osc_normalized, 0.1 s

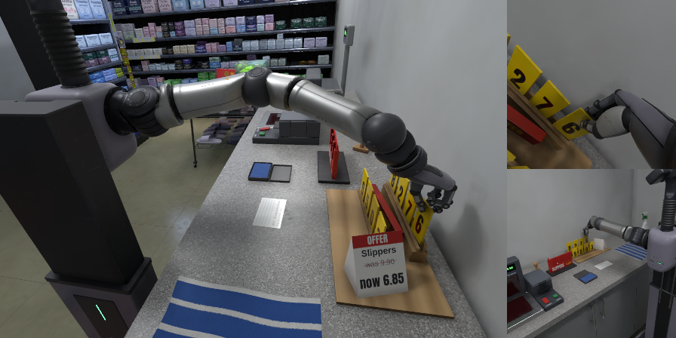R -19 -792 132, 1 -10 -100, 2 -99 10, 0, tips 13 34 104, 20 43 106, 5 44 105, -9 34 52. Base. Camera -490 -554 484, 84 21 -50, 20 -98 -6

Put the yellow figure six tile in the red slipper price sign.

[0.006, 0.001, 0.114, 0.000, 0.000, 0.000, 1.00, 0.000, 0.000, 0.000, 0.000, 0.000, 0.000, 0.000, 0.000, 0.000, 0.000, 0.000, 0.000, 0.000, 0.000, 0.000]
